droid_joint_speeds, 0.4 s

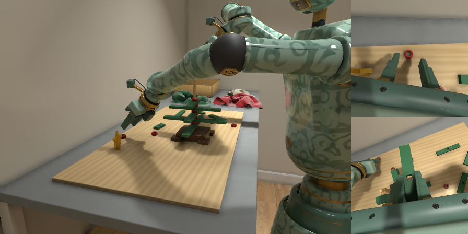R joints 139 19 -99 120 -137 120 76, 486 -84 279, 64 -25 -73, -35 -94 1, 23. L joints 109 13 -119 68 -117 36 38, 732 33 73, 62 -30 -73, -45 -89 -2, 40. Torso joints 228. Base. Camera 467 888 341, 11 -96 -26, -99 -11 0

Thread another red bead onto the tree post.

[0.05, -0.13, 0.21, -0.01, 0.13, -0.06, -0.14, 1.00, 0.00, 0.00, 0.00, 0.00, 0.00, 0.00, 0.00, 0.64, 0.000, 0.000, 0.000, 0.000]
